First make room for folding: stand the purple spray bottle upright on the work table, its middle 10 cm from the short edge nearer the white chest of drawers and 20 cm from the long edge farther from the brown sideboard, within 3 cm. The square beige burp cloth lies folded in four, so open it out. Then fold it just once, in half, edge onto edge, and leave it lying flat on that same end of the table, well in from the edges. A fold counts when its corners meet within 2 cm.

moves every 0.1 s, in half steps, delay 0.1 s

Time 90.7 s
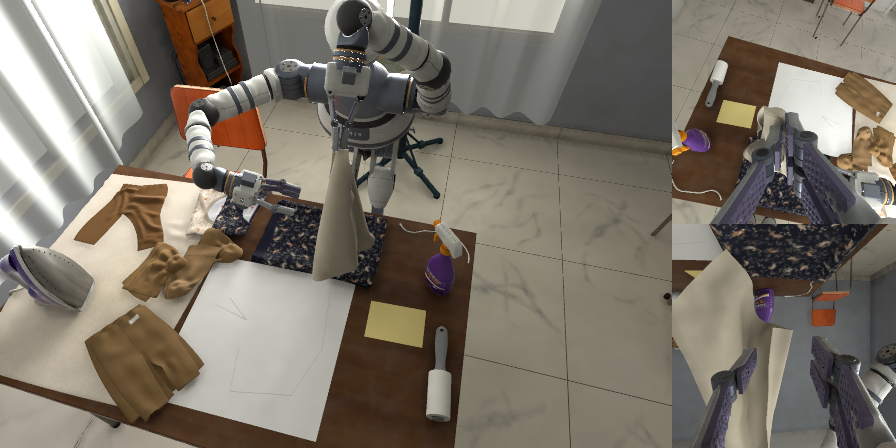C552 R461719437595526485516499599056e394704512 L494648414484581443401485506002e548646471

R566508472499476492500
R568508476499478492500
R571508482499480494500
R571510488500484496500
R566510494500492498500
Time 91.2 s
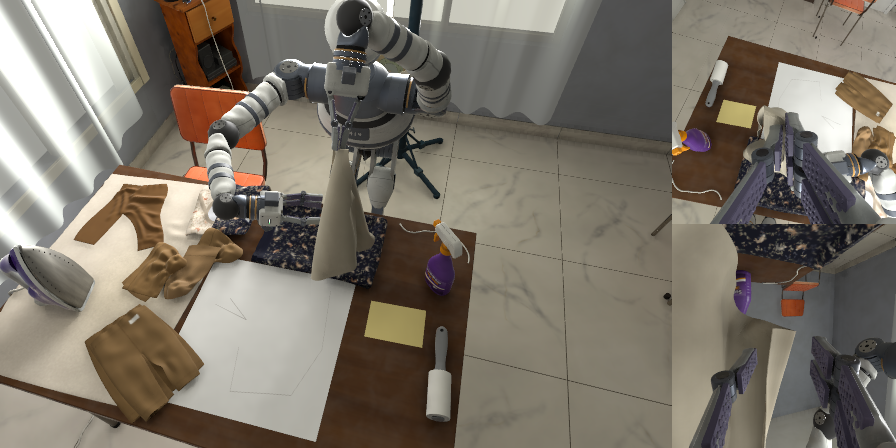C552 R479721430598518508492500600056e411707492 L494648414484581444401485506002e548646471

R558510501
R547508504
R534506503
R518504502
R506502501
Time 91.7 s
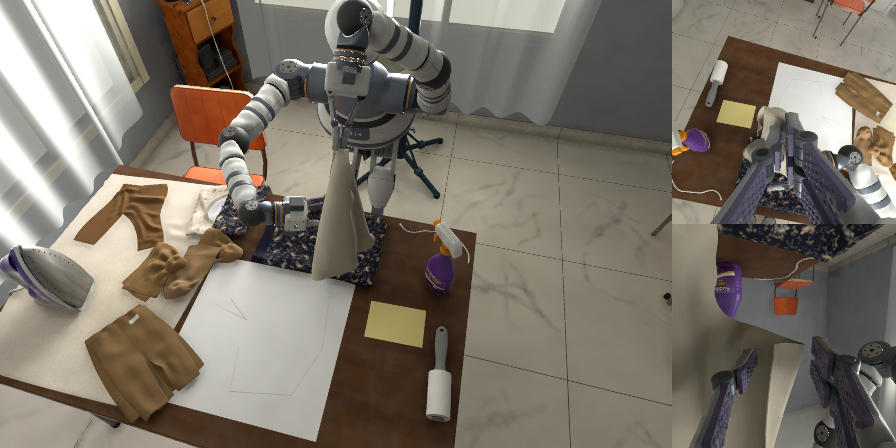C552 R493723430598517512488500599056e418709488 L494648414484581444401485506002e548646471

hold
hold
hold
R500498500500500500460
R500498500500500500460
R500500500500500500460
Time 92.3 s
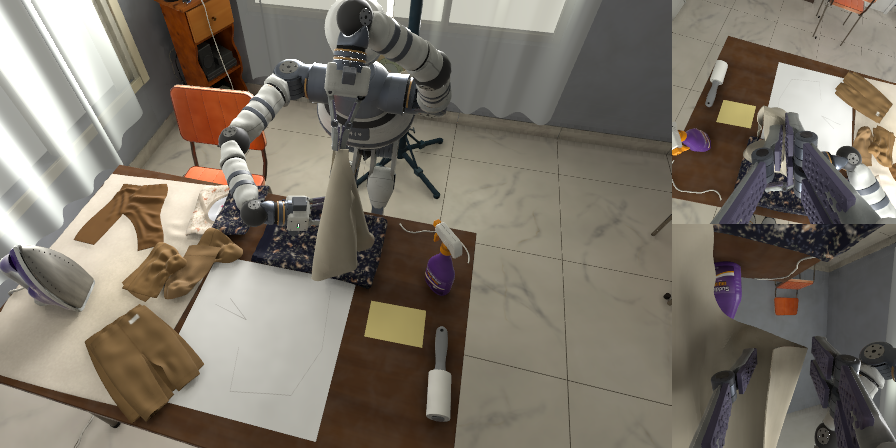C552 R494723430598518511488500599056e417709488 L494648414484581444401485506002e548646471

R500500500500500500460
R500500500500500500466
hold
hold
hold
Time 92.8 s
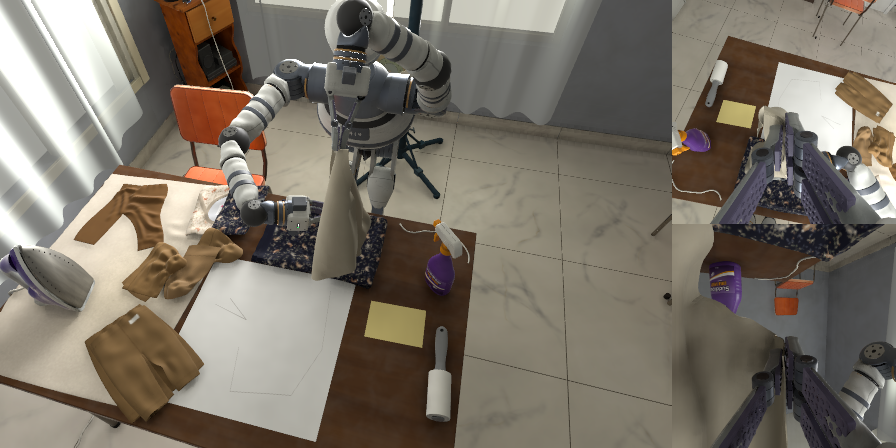C552 R494723430598518511488500599002e417709488 L494648414484581444401485506002e548646471

hold
hold
hold
hold
hold
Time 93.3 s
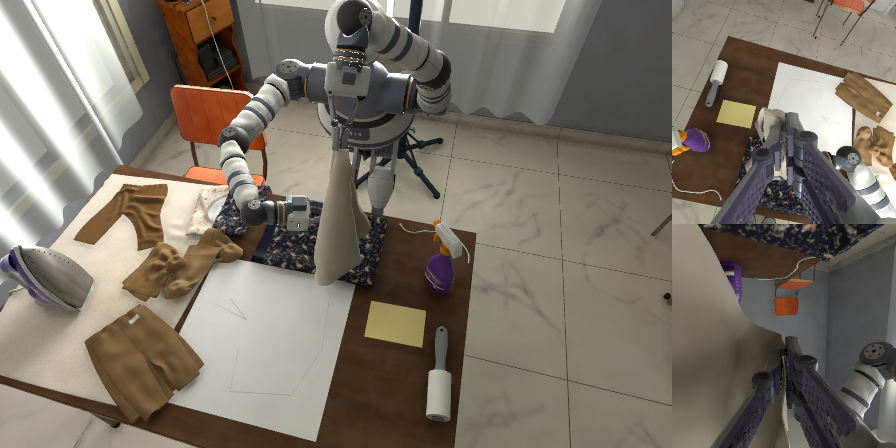C552 R494723430598518511488500599002e418709488 L494648414484581444401485506002e548646471

hold
hold
hold
hold
hold
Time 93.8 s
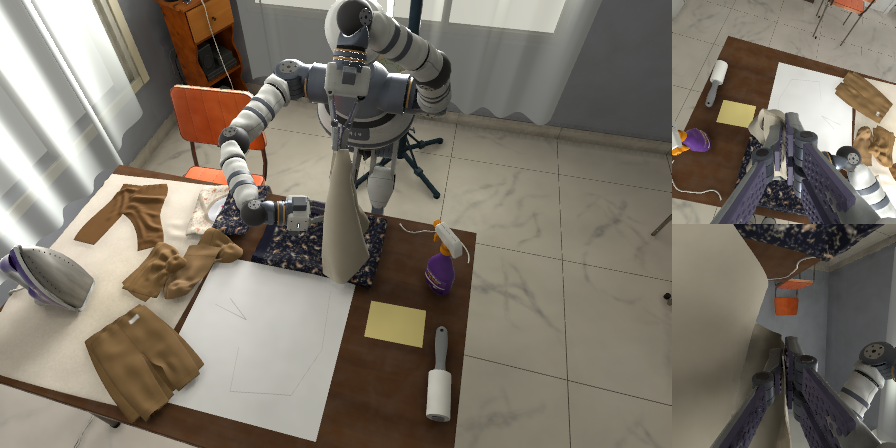C552 R494723430598518511488500599002e418709488 L494648414484581444401485506002e548646471

hold
hold
hold
hold
hold
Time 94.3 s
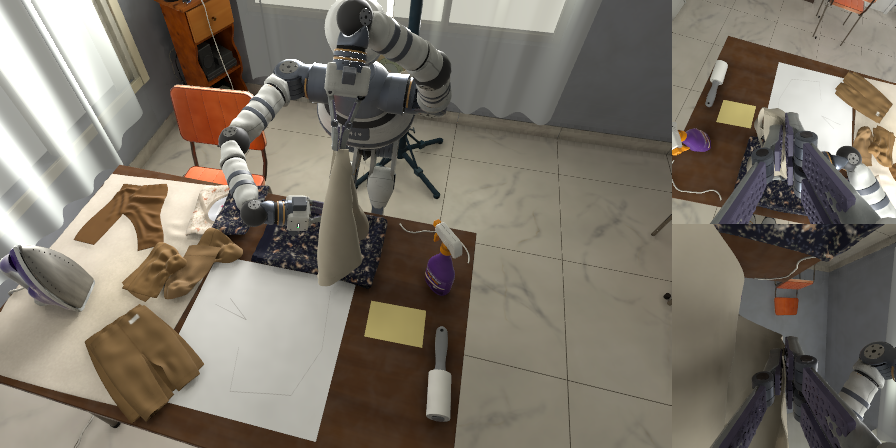C552 R494723430598518511488500599002e418709488 L494648414484581444401485506002e548646471

hold
hold
hold
hold
hold
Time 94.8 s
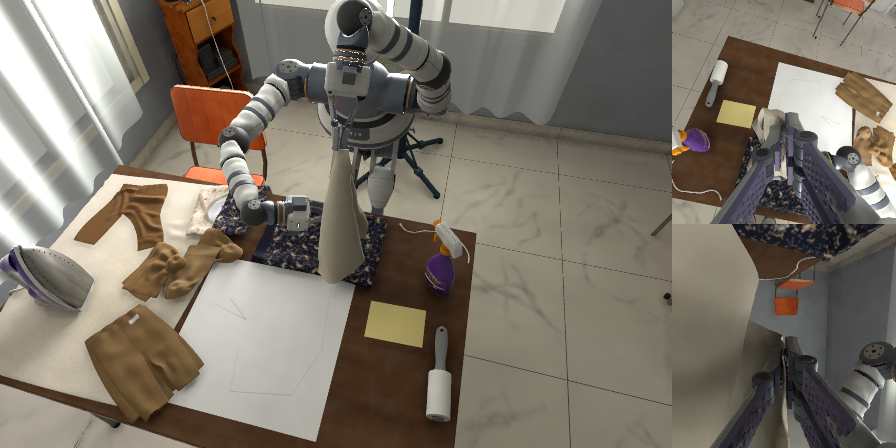C552 R494723430598518511488500599002e418709488 L494648414484581444401485506002e548646471

hold
hold
hold
hold
hold
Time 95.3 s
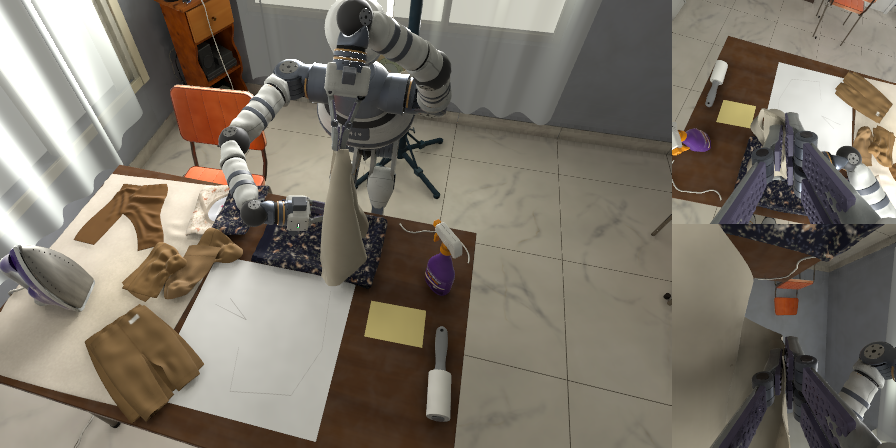C552 R494723430598518511488500599002e418709488 L494648414484581444401485506002e548646471

hold
hold
hold
hold
hold
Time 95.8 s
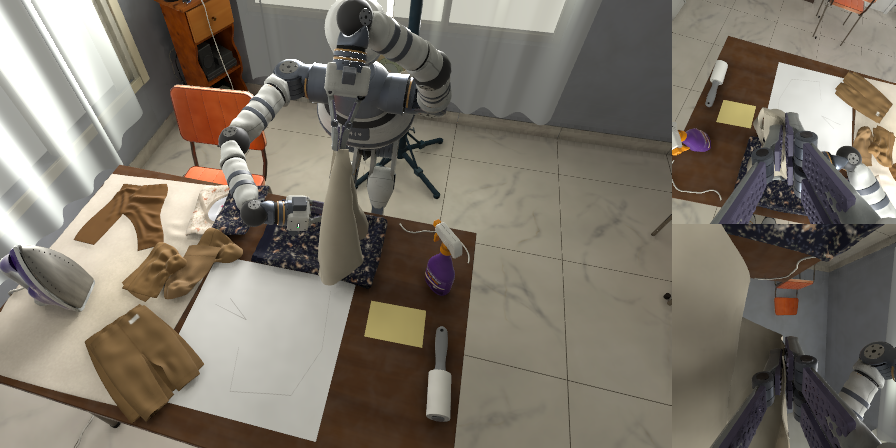C552 R494723430598518511488500599002e418709488 L494648414484581444401485506002e548646471

hold
hold
hold
hold
hold
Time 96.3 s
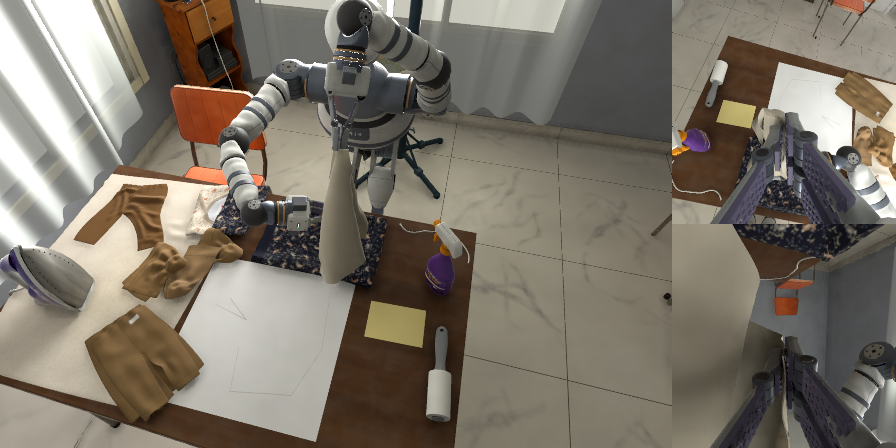C552 R494723430598518511488500599002e418709488 L494648414484581444401485506002e548646471

hold
hold
hold
hold
hold
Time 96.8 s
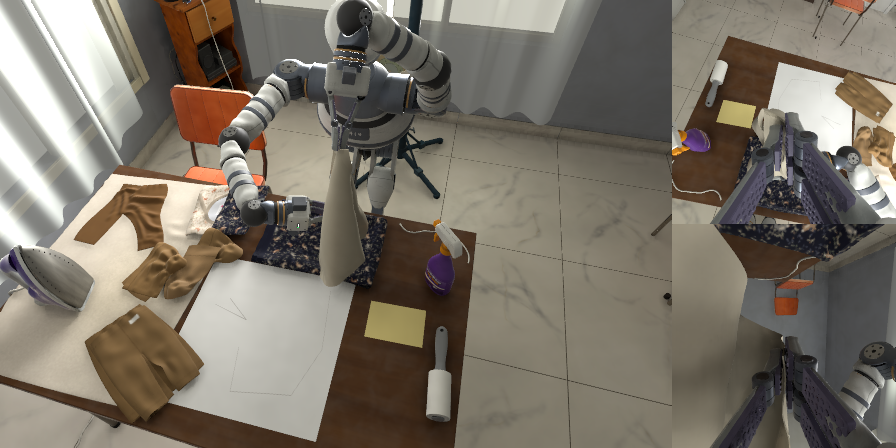C552 R494723430598518511488500599002e418709488 L494648414484581444401485506002e548646471

hold
hold
hold
hold
hold
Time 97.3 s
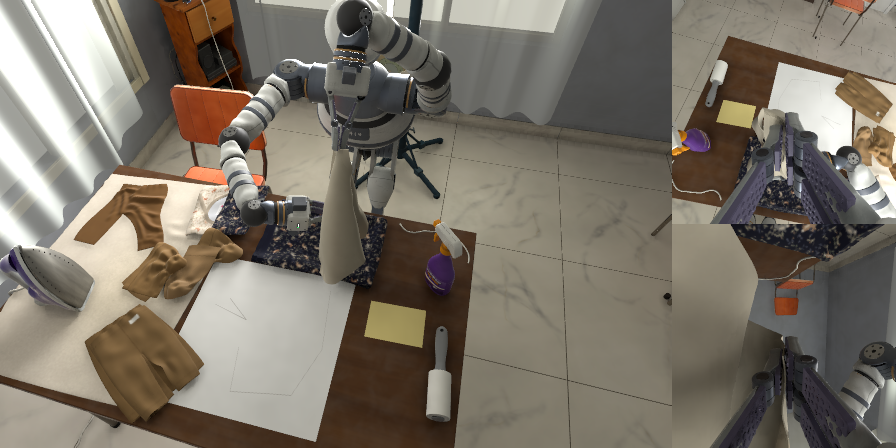C552 R494723430598518511488500599002e418709488 L494648414484581444401485506002e548646471

hold
hold
hold
hold
hold
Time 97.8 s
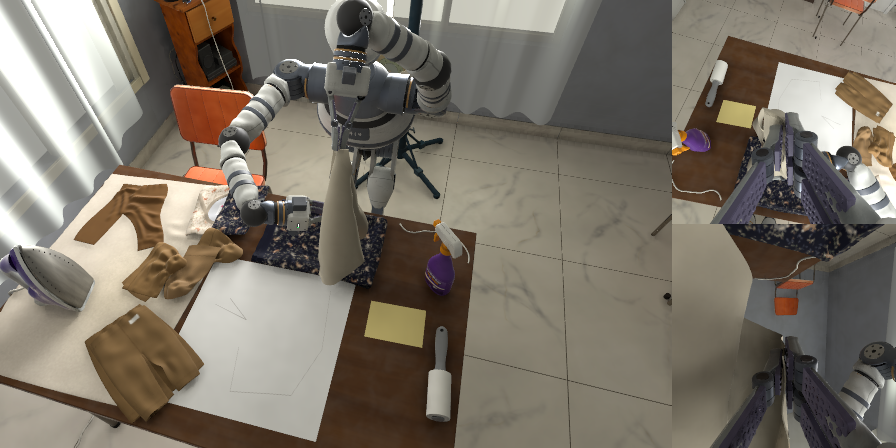C552 R494723430598518511488500599002e418709488 L494648414484581444401485506002e548646471

hold
hold
hold
hold
hold
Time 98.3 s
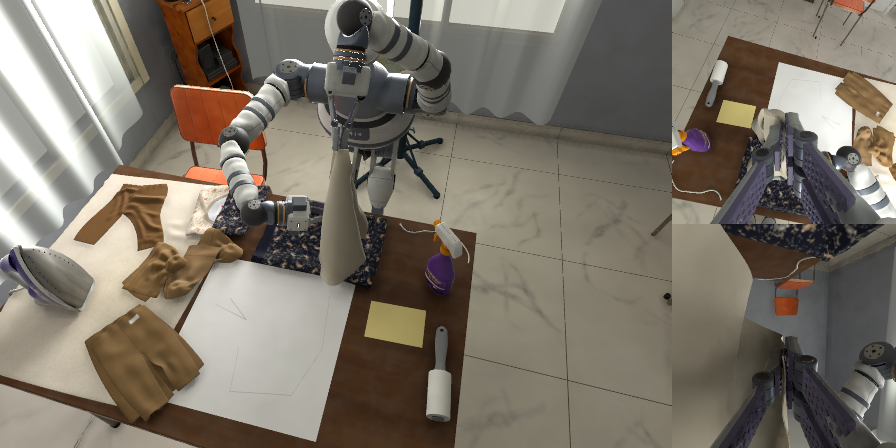C552 R494723430598518511488500599002e418709488 L494648414484581444401485506002e548646471

hold
hold
hold
hold
hold
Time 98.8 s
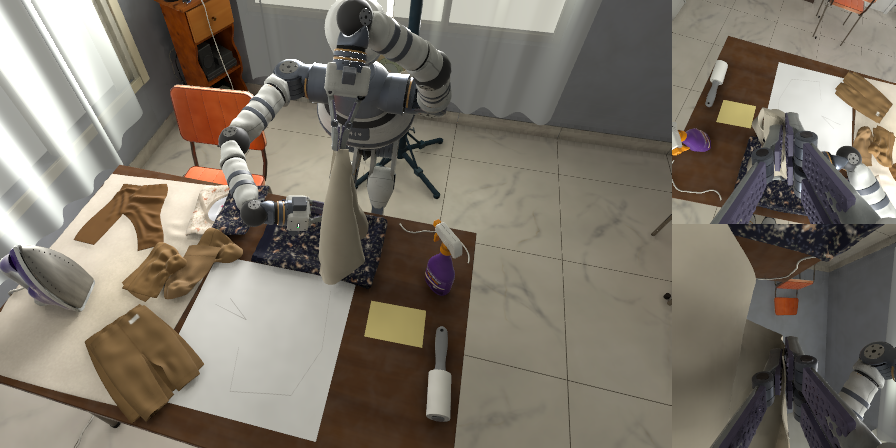C552 R494723430598518511488500599002e418709488 L494648414484581444401485506002e548646471

hold
hold
hold
hold
hold
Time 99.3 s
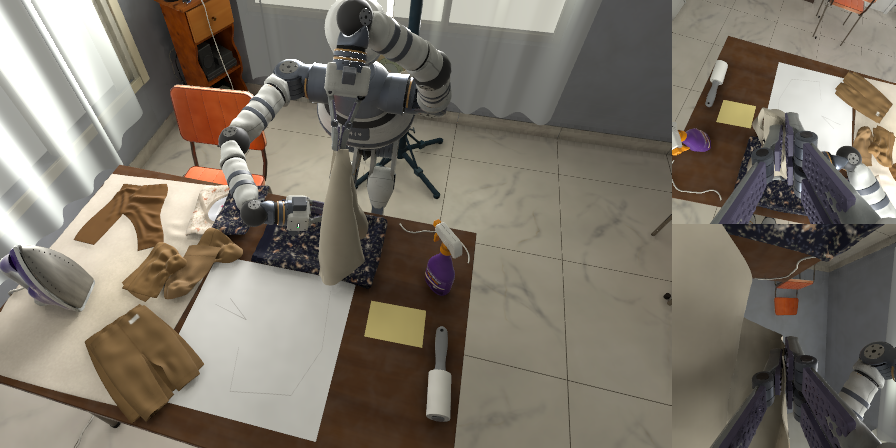C552 R494723430598518511488500599002e418709488 L494648414484581444401485506002e548646471

hold
hold
R478490496501506508500 L501500494498498502500
R453478494501512516500e465472519 L501502488496496504500
R433468492502516522500 L501502484497494508500
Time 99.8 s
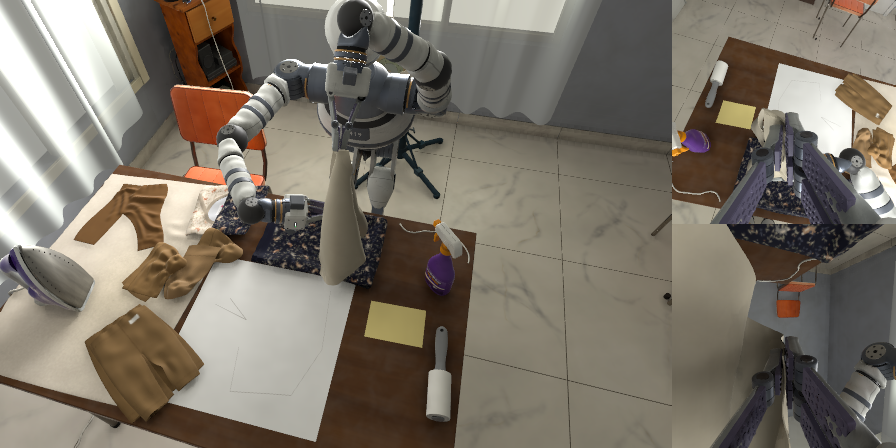C552 R491722430597521509491499600002e416708489 L494648413484580443401484505002e548646471

R425464490500518524500 L500502482497492508500
R421460491500520526500 L502502480495492508500
R421460491502520526500 L502504480495492508500
R423460487502520526500 L502504478495492510500
R426460482500520526500 L502506476495492510500
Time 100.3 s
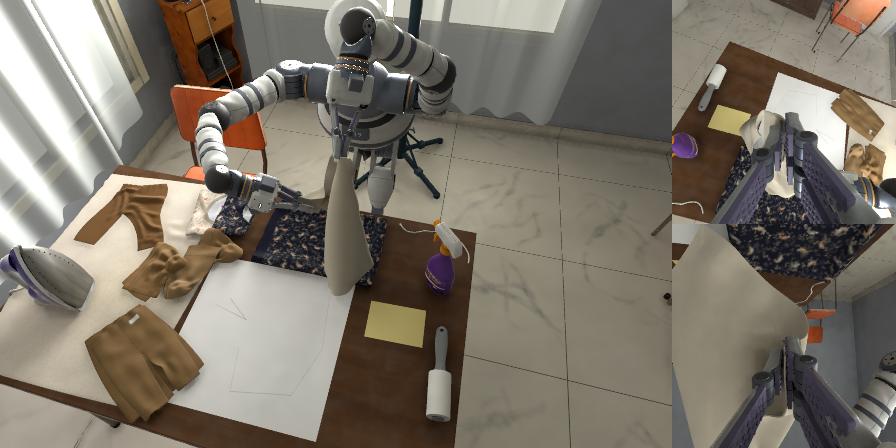C552 R471711427590542492510498599002e405694497 L495649408482577438403476499002e551647469

R434460480494518529500 L500508474495492508500
R442462479491514531500 L500508474493492509500e509514485
R448464476487512531500 L500508472493492511500
R452466474485512531500 L500510472493494511500
R454464474485512531500 L500512472495494510500
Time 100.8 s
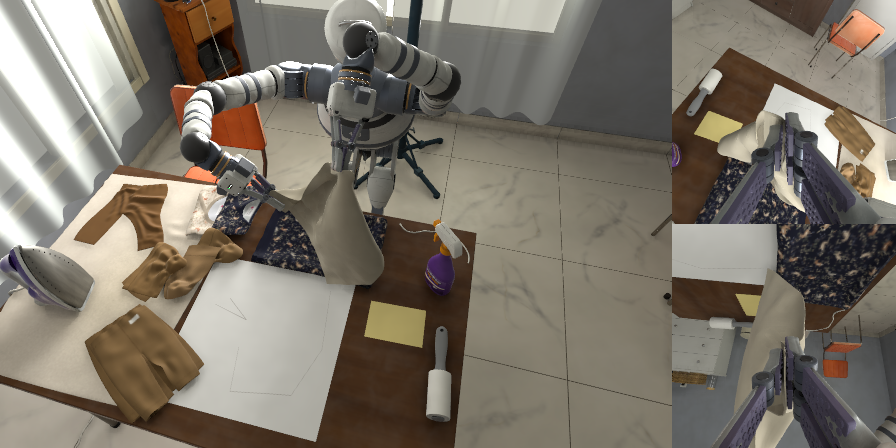C552 R454701421574563476523511597002e405681501 L495651401480572433406467493002e553650466

R455464472483512532500 L497512470495494508500
R457464470483510534500 L497512468493494509500
R457464468483510534500 L497514468493492511500
R461468465483510532500 L499516468493492511500
R463472465483512532500 L497516468493494511500
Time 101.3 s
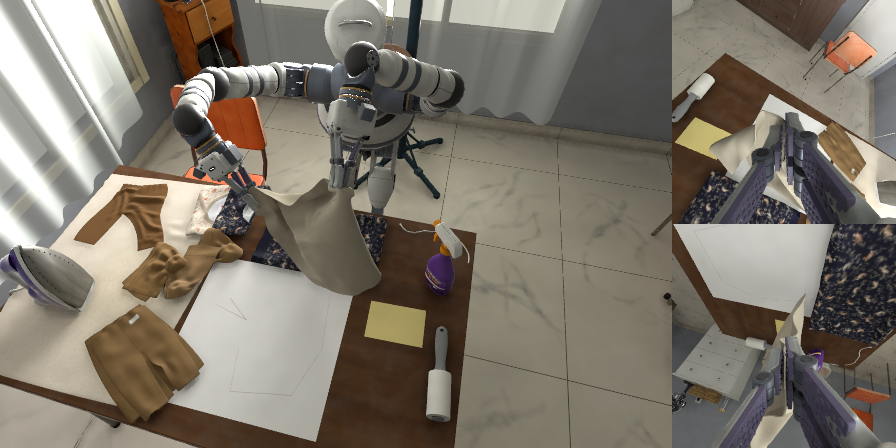C552 R442691414550576459526532591002e409670501 L494655393479566428410459489002e555653463

R465474463483512532500 L495520464495494510500
R467476461483512532500 L495522462495494508500
R468480455480514530500e519488492 L494530458495496508500e500524480
R470484448478516528500 L494534452495496508500e496530478
R473488444478518526500 L492540449497496508500
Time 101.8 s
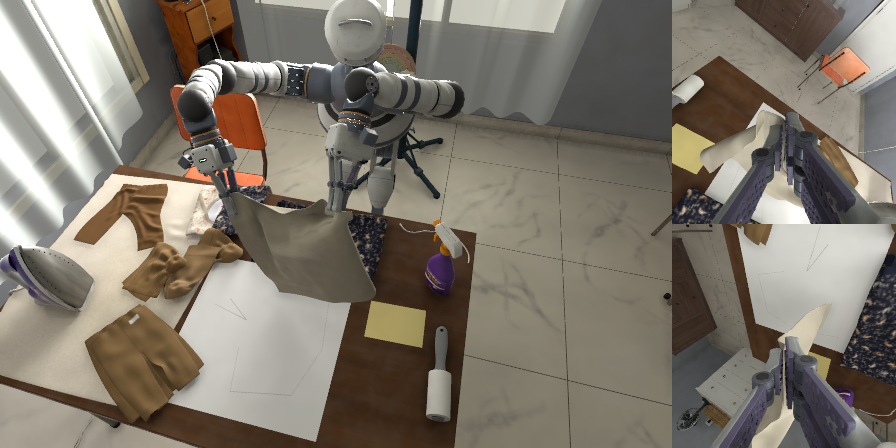C552 R432685403523578442525553581002e416664500 L493662382477561424414451486002e556658459

R475494442478518526500 L490544449497496508500
R477496440476518528500 L490544449495496508500
R479498440476516528500 L490544449495496506500
R481496441478516526500 L490544449497496506500
R479498442478518526500 L490544449497496506500
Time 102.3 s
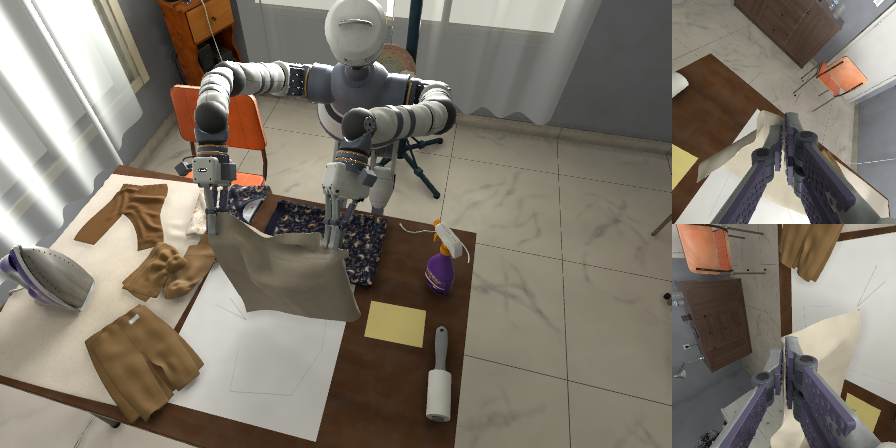C552 R425683388495568426521573565002e422663496 L490673368477557421418445484002e552665455

R483498445480516524500 L490538453497496506500
R488498457484512519500 L493530462497496506500
R494500474489506511500 L496518478
hold
R502502498498500502500
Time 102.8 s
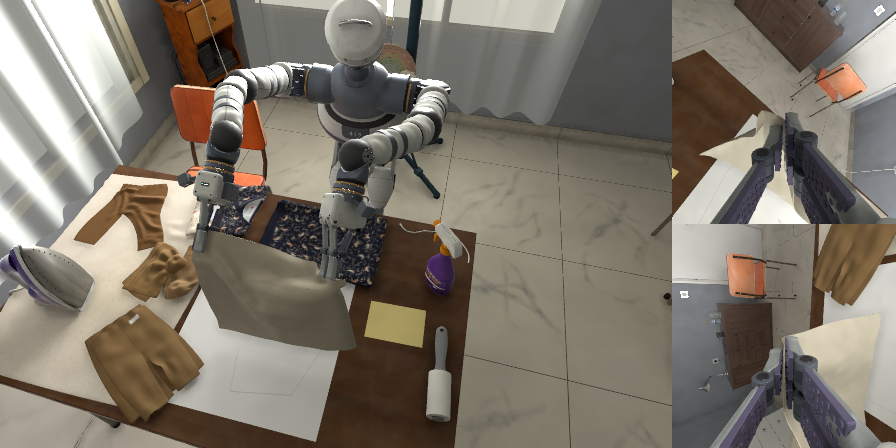C552 R421683378477555420516584553002e431665490 L489682359476555420421441483002e544672453

hold
hold
hold
hold
hold
